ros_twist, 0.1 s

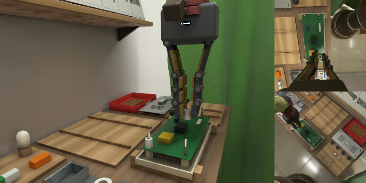R 549 -90 941, -1 -1 -100, -79 62 1, 12. Camera 705 249 1056, -16 -96 -22, -98 18 -3

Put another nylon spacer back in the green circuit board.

twist: {linear: {x: 0.048, y: 0.106, z: -0.031}, angular: {x: -0.03, y: -0.01, z: -0.05}}
gripper: {position: 0.008}
